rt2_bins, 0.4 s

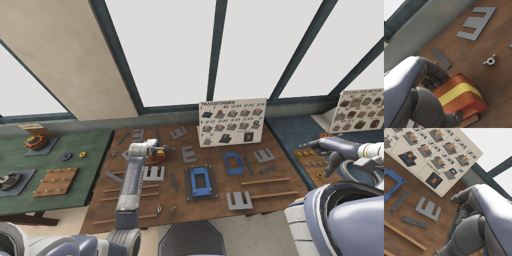R 284 -485 1101, 0 0 -100, 100 8 0, 72, tips 15 -12 123, 15 105 124, 6 43 74, -10 40 66, -21 39 60. L 511 157 875, 0 0 -100, -100 2 0, 49, tips 15 -15 124, 20 -79 125, 4 -79 126, -13 -79 122, -27 -73 109. Base. Camera 110 -10 1540, 65 -7 -76, -10 -99 0

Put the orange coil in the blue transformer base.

0 128 128 128 128 128 128 65 128 128 128 128 128 128 128 128 128 128 128 128 128 128 128 128 126 146 128 128 126 163 128 128 128 128 128 128 128 128 128 128 128 128 128 128 128 128 128 128
